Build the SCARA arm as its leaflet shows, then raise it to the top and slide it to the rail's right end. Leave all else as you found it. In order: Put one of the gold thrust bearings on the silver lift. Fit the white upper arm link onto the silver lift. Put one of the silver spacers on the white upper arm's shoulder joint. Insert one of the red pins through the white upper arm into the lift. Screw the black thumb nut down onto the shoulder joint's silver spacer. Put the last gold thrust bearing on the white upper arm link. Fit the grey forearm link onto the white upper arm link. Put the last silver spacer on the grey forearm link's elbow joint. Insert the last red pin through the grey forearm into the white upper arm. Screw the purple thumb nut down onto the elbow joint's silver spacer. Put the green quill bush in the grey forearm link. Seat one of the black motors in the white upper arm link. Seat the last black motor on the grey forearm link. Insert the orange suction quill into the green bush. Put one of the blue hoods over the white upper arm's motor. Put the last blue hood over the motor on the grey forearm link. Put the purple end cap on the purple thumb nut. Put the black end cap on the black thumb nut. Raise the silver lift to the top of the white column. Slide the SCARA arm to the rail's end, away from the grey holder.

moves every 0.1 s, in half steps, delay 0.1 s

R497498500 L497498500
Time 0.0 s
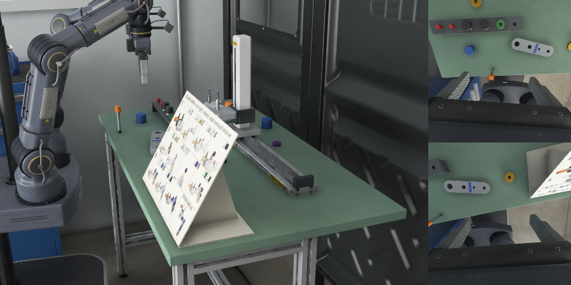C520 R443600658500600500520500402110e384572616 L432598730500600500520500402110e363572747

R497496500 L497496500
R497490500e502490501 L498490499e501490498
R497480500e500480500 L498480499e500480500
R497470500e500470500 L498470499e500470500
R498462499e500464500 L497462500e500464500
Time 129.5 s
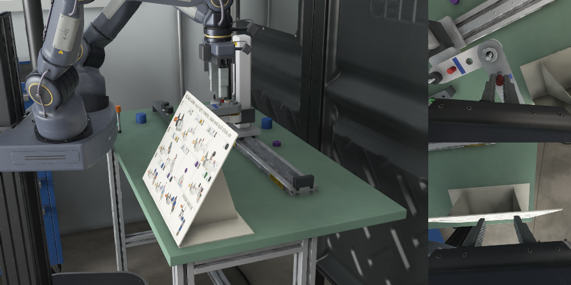C520 R501590570500600500533500406051e424518561 L502617655501600503482503402012e446525699

L497510500
L499510502
L497510503
L497510503
L497510503
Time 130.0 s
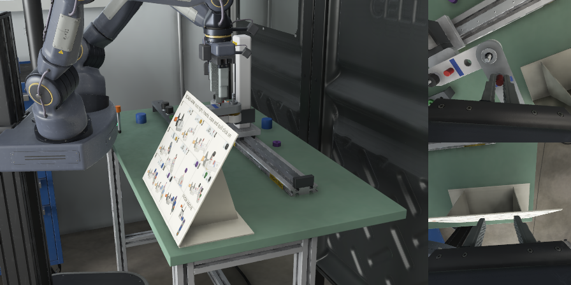C520 R501590570500600500533500406051e424518561 L502619655501600503482503402012e447526698

L499510502
L499508502
hold
hold
L496502502500500500514
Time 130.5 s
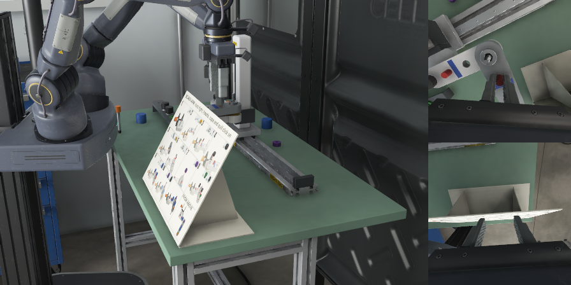C520 R501590570500600500533500406051e424518561 L502621655501600503482503402012e448527698

L496502502500500500512
hold
hold
L499498502
hold
L499488502
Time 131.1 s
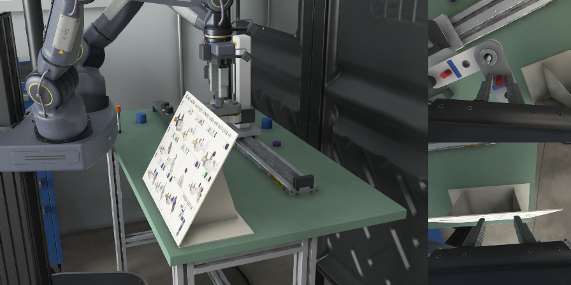C520 R501590570500600500533500406051e424519561 L502622655501600503482503402024e448527698

L497474500
L491458505
L479444513498500499500
L457438530497500500529
L433444546
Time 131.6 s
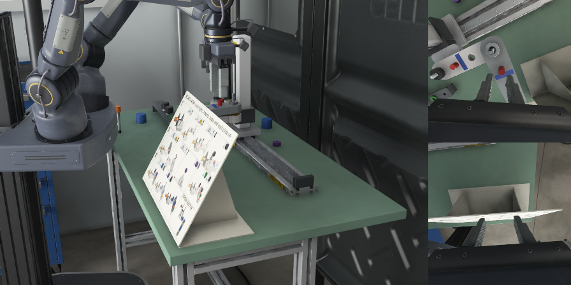C520 R501590570500600500533501406051e424518561 L498611658501600502482502402024e441521702

L419458555
L411472554497500500500
L430494541
L456512526
L480518512
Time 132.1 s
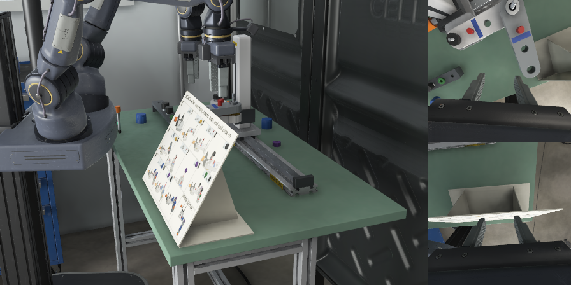C520 R501590570500600500533500406051e424519561 L480606669501600500482501402053e425512713

hold
hold
L497498500
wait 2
B500500501
B500501507
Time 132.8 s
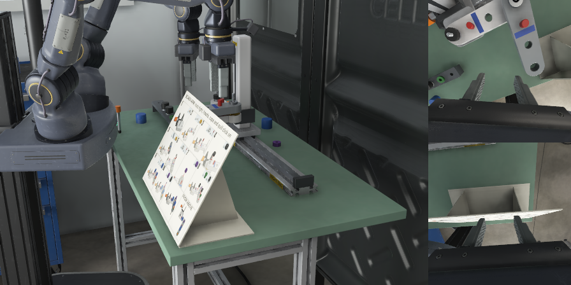C520 R501590570500600500533500406051e424519561 L479607669501600501483501402053e425512713

B501502518
B503503532
B504505545
B504506556
B504508566
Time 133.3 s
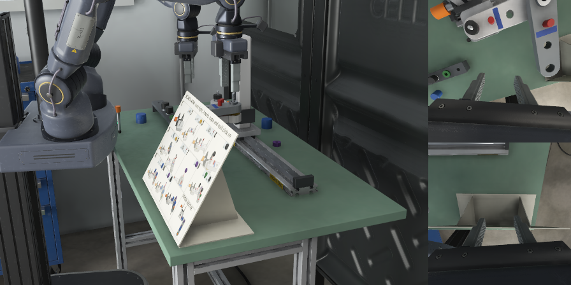C520 R512590589500600500545501411051e436519570 L477607684501600501495501400053e418512721

B504508572
B505509577
B505508578
B505509577
B505508573
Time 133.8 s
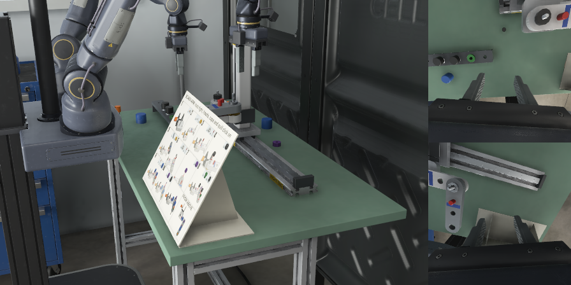C520 R524590633499600500567501426051e457519594 L465607716500600501522501403053e398512735

B505507567
B504507562
B503506549
B503504538
B502502524
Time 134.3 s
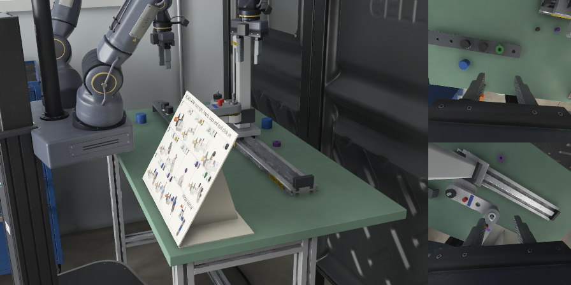C520 R525590667500600500581500441051e468519615 L451607736500600501541500409053e382512741

hold
hold
hold
R505506504 L488504511500494500500 B500500500
R514518509 L477510528500488500500
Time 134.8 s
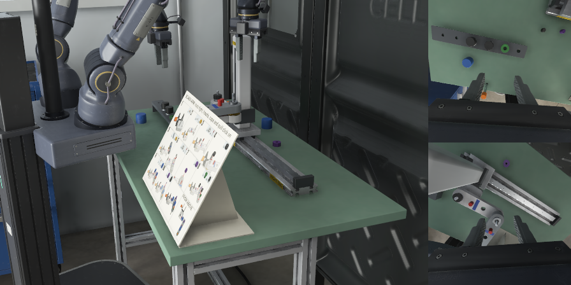C520 R526590670500600500582500442051e469519618 L449607738500600501544501410053e380512741

R526538516 L459520549500478500500
R537558521 L442528567500470500500
R545574527500502500500 L432534579500464500500
R546580533500504500500 L430534585498464499500
R546584535500504497500 L429536586500462500500
